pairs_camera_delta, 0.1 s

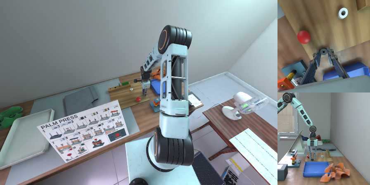R 54 9 897, 0 63 78, -25 -75 61, 26. Base. Camera 736, 0 -63 -78

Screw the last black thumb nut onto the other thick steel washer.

position x=+0 y=-3 z=-2 grip=-26
